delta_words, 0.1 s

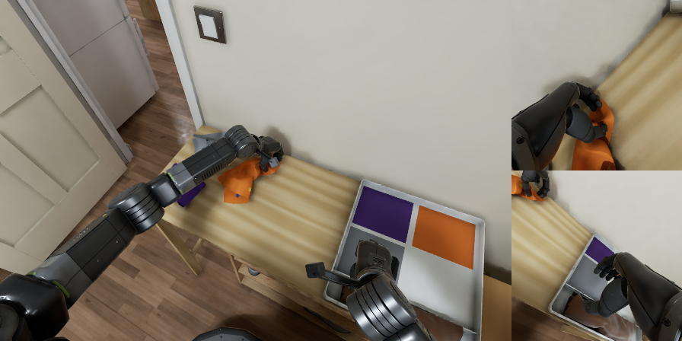R 192 640 184, 2 100 4, 43 -5 90, 58, tips 15 10 124, 21 83 125, 4 83 126, -12 83 121, -27 86 109. L 12 755 567, 0 100 0, -67 0 -74, 33, tips 15 -22 124, 24 -71 125, 7 -71 125, -10 -41 66, -21 -39 60. Base. Camera 1613, -4 81 58, 100 5 0

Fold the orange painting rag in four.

R right 0 tipaway 0 close 1t500500499i500501500m500500500r499501500l500500500 L right 1 down 2 tipaway 0 open 1t500500500m500500500r500500500l500500500 B500500500
